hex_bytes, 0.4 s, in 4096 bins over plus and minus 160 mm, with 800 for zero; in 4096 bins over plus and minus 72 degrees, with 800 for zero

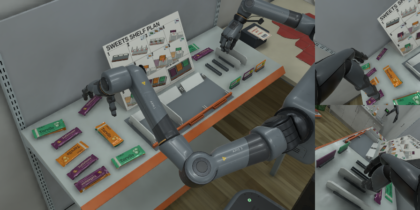R 387 1110 1435, -4 100 -4, -72 -6 -69, 21, tips 17 28 123, 25 65 125, 6 65 125, -13 40 67. L -158 939 889, -1 100 0, 66 1 -75, 96, tips 17 13 122, 29 -106 123, 6 -107 125, -18 -107 121. Base. Camera 1194, 2 73 69, 100 -3 0

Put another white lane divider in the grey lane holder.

8207F1949800800800C93800800800800800800800800800800800800800800800800800800000800800800800800800800800800800800800800800800
